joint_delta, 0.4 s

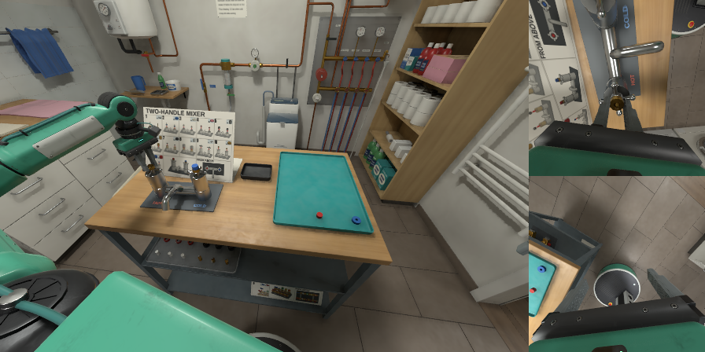R joints 103 82 -81 122 -77 107 -103, 420 -421 1042, 0 0 -100, -57 -82 0, 110. L joints 64 88 -53 99 91 -101 -82, 468 595 974, 0 -1 -100, -100 7 0, 24. Torso joints 557. Base. Camera 133 30 1357, 71 26 -65, 35 -94 0

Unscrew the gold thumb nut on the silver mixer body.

L489500514500498496935494 B500500500
